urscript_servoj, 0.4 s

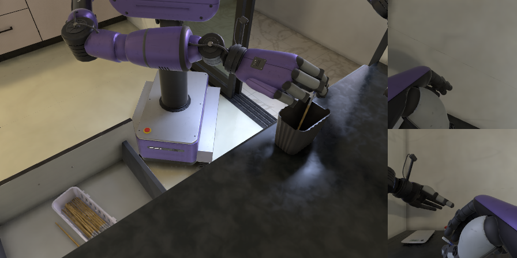R joints 92 -15 -84 73 28 -21 92, 663 586 368, -12 82 -56, 71 46 53, 23, tips 27 57 218, 41 107 219, 11 106 220, -17 70 115, -37 68 104. L joints 47 106 -34 112 43 -39 137, 800 835 471, 85 -25 -46, -32 -95 -7, 168, tips 26 19 216, 37 -182 218, 7 -183 219, -22 -184 213, -49 -181 180. Torso joints 269. Camera 1429 314 970, -67 -9 -74, -13 99 0
servoj([1.6045, -0.2538, -1.4608, 1.2779, 0.4906, -0.3679, 1.6015]) # right
rq_move(220) # right
set_thumb([0.027, 0.057, 0.218]) # right
set_index([0.041, 0.107, 0.219]) # right
set_middle([0.011, 0.106, 0.220]) # right
set_ring([-0.017, 0.070, 0.115]) # right
set_little([-0.037, 0.068, 0.104]) # right
servoj([0.8141, 1.8562, -0.5903, 1.9605, 0.7440, -0.6819, 2.3892]) # left
rq_move(0) # left
set_thumb([0.026, 0.019, 0.216]) # left
set_index([0.037, -0.182, 0.218]) # left
set_middle([0.007, -0.183, 0.219]) # left
set_ring([-0.022, -0.184, 0.213]) # left
set_little([-0.049, -0.181, 0.180]) # left
set_torso([0.269])

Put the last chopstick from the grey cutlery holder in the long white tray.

servoj([1.6062, -0.2566, -1.4627, 1.2705, 0.4941, -0.3634, 1.5995]) # right
rq_move(242) # right
set_thumb([0.026, 0.065, 0.218]) # right
set_index([0.041, 0.100, 0.219]) # right
set_middle([0.011, 0.096, 0.220]) # right
set_thumb([0.026, 0.018, 0.216]) # left
